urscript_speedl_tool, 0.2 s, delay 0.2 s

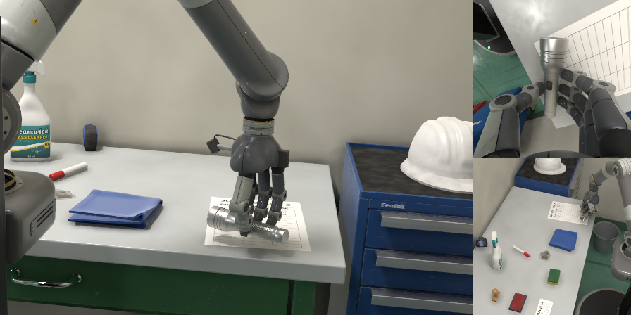R 59 478 1297, 0 100 0, 46 0 89, 24, tips 0 -25 175, 30 22 178, 0 22 178, -30 22 178. Camera 534, 2 26 96, 100 -6 0

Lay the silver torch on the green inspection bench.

speedl(in_tool([0.001, 0.000, -0.005, 0.00, 0.00, 0.00]), a=5)
rq_move(240)
set_thumb([0.000, 0.000, 0.000])
set_index([0.000, 0.000, 0.000])
set_middle([0.000, 0.000, 0.000])
set_ring([0.000, 0.000, 0.000])
